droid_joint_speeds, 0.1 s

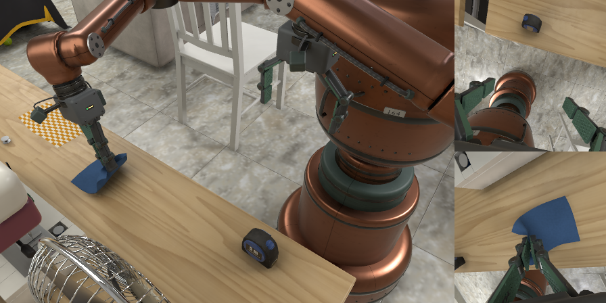R joints 63 79 -48 90 105 -82 28, 649 -427 817, 2 32 -95, -6 -95 -32, 5. L joints 104 29 -58 98 -81 105 -87, 425 -75 983, 0 0 -100, 0 -100 0, 138. Torso joints 255. Camera 971 173 1466, -56 -43 -71, -61 80 -1

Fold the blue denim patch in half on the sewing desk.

[-0.12, 0.05, 0.14, -0.25, 0.28, 0.01, -0.33, 0.99, 0.00, 0.00, 0.00, 0.00, 0.00, 0.00, 0.00, 0.00, 0.000]
